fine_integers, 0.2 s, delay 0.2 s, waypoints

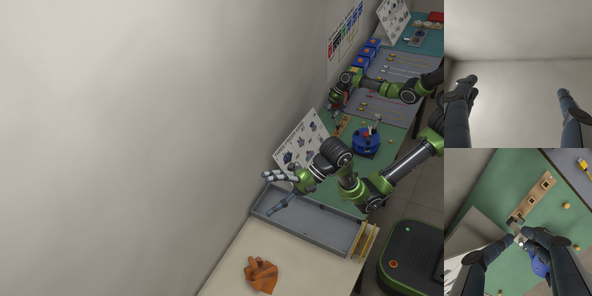R 693 -250 988, -3 0 -100, -69 -72 2, 11, tips 0 -15 145, 12 13 146, -12 14 146. L 452 813 1666, 55 83 12, -4 17 -98, 126, tips 0 75 145, 12 -74 147, -12 -74 146. Base. Camera 43 1325 2592, 50 -47 -72, -81 -56 -20
69321,-24983,98785,29024,-11711,-419,1132,0,-1483,14502,1151,1345,14645,-1152,1372,14647,45211,81255,166558,-13650,5083,-3685,12610,0,7517,14544,1152,-7364,14673,-1152,-7367,14630,0,0,0

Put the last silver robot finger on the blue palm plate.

60901,-22390,107209,29021,-11710,-437,0,0,-409,14085,1151,361,14254,-1151,505,14276,45068,81280,166581,-13651,5076,-3692,12610,0,7519,14542,1151,-7410,14652,-1151,-7464,14627,13,43,-3
